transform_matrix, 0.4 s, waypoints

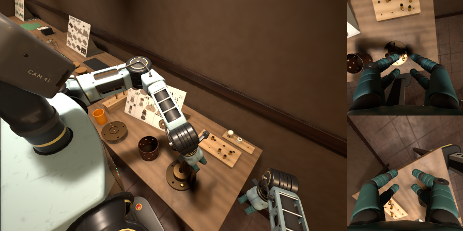R 480 -328 190, 0 0 -100, -96 29 0, 28, tips 18 -22 131, 19 22 131, -19 22 131, -19 -22 131. L 385 -91 284, 31 2 -95, 5 -100 -1, 22, tips 19 19 131, 19 -19 131, -19 -19 131, -19 18 131. Base. Camera 132 -285 857, 42 55 -72, 81 -59 2
right matrix: -0.289 -0.957 0.002 0.480 -0.957 0.289 0.005 -0.328 -0.005 0.000 -1.000 0.190; gripper: 0.028; thumb: 0.018 -0.022 0.131; index: 0.019 0.022 0.131; middle: -0.019 0.022 0.131; ring: -0.019 -0.022 0.131
left matrix: 0.949 0.049 0.311 0.385 0.043 -0.999 0.025 -0.091 0.311 -0.010 -0.950 0.284; gripper: 0.022; thumb: 0.019 0.019 0.131; index: 0.019 -0.019 0.131; middle: -0.019 -0.019 0.131; ring: -0.019 0.018 0.131
base: 0.000 0.000 0.000

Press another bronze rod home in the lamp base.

right matrix: -0.290 -0.957 -0.002 0.481 -0.957 0.290 0.003 -0.328 -0.002 0.002 -1.000 0.190; gripper: 0.027; thumb: 0.018 -0.021 0.131; middle: -0.019 0.021 0.130; ring: -0.019 -0.021 0.130
left matrix: 0.951 0.053 0.304 0.384 0.051 -0.999 0.016 -0.018 0.304 0.001 -0.953 0.330; gripper: 0.023; index: 0.019 -0.020 0.131; middle: -0.019 -0.018 0.131; ring: -0.019 0.019 0.131
base: 0.000 0.000 -0.001
